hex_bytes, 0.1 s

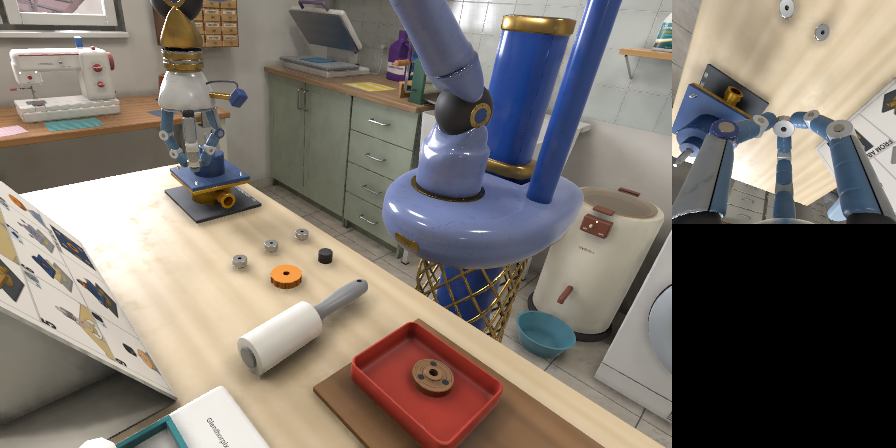R -231 256 673, 0 100 -1, -68 0 -73, 19, tips 0 -18 146, 16 8 146, -14 9 146. Base. Camera 410, 3 48 88, 100 -6 0

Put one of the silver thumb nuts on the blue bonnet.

7487997F7800800800F7C8008008008008008007F27F8807800800800
